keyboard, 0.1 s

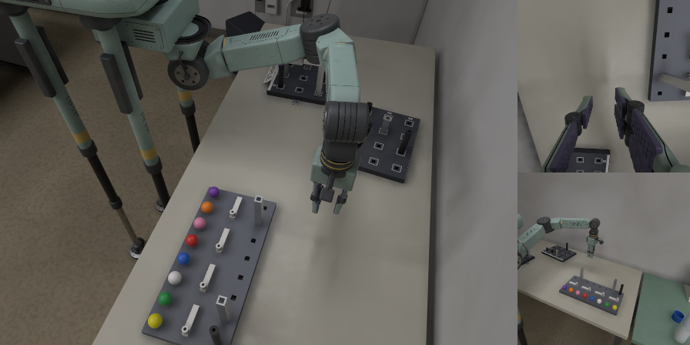R 141 712 485, 0 100 0, -94 0 34, 32. Base. Camera 876, -1 78 63, 100 1 0

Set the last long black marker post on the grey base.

> a17 s17
